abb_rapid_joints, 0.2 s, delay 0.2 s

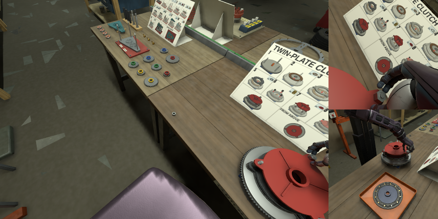R joints 105 46 -128 98 69 -31 45, 560 -172 974, -1 0 -100, 92 38 -1, 28, tips 13 19 105, 20 60 106, 6 59 105, -8 34 55, -18 33 50. Torso joints 720. Base. Head 50 55. Camera 97 53 1431, 37 44 -82, 77 -64 0
MoveAbsJ [105.2,45.8,-128.5,98.2,69.4,-31.0,44.9], vmax, fine, tool0;
g_MoveTo 28.0;
Set_thumb [12.6,18.9,104.6];
Set_index [19.9,59.6,105.6];
Set_middle [5.5,59.5,105.2];
Set_ring [-8.0,33.6,55.2];
Set_little [-17.5,32.7,49.8];
Set_torso [720.2];
Set_base [0.0,0.0,0.0];
Set_head [50.0,54.9];

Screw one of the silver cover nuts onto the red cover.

MoveAbsJ [96.0,48.1,-114.8,85.3,113.4,-36.3,-27.5], vmax, fine, tool0;
g_MoveTo 28.4;
Set_thumb [12.5,19.0,104.6];
Set_index [19.9,59.5,105.7];
Set_middle [5.6,59.4,105.2];
Set_little [-17.4,32.7,49.9];
Set_torso [717.5];
Set_base [0.0,-0.1,0.0];
